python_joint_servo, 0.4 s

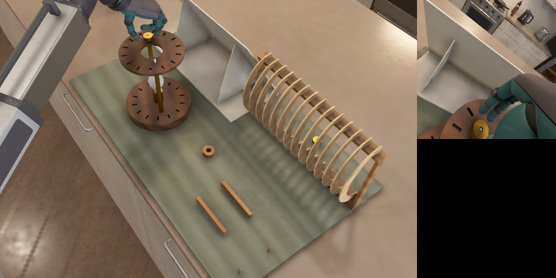R joints -31 107 208 -23 -78 38, 726 337 1178, -1 0 -100, 99 -14 -1, 41, tips 15 17 122, 24 74 123, 6 72 123, -9 31 78, -18 32 70. Torso joints 680. Base. Camera 335 -505 1918, 35 49 -80, 82 -58 0
arm.servo_j([-0.537, 1.865, 0.208, -0.394, -1.358, 0.664])
arm.gripper.move(0.041)
arm.move_thumb(0.015, 0.017, 0.122)
arm.move_index(0.024, 0.074, 0.123)
arm.move_middle(0.006, 0.072, 0.123)
arm.move_ring(-0.009, 0.031, 0.078)
arm.move_little(-0.018, 0.032, 0.070)
torso.move(0.680)
base.move(0.000, 0.000, 0.000)

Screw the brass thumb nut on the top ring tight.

arm.gripper.move(0.037)
arm.move_thumb(0.015, 0.021, 0.122)
arm.move_index(0.024, 0.072, 0.123)
arm.move_middle(0.006, 0.073, 0.123)
arm.move_little(-0.018, 0.032, 0.071)
